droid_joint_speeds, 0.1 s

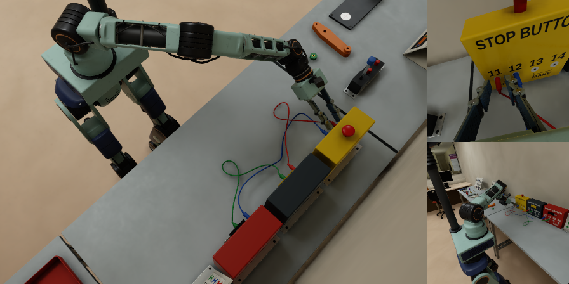R joints -25 78 39 63 -116 55 -68, 704 431 72, 81 -2 -59, -2 -100 1, 34. Torso joints 398. Base. Camera 823 -237 1174, -30 28 -91, 73 69 -3

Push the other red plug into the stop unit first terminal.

[0.01, -0.10, 0.00, 0.17, 0.00, 0.06, 0.09, 0.76, 0.000, 0.000, 0.000, 0.00]
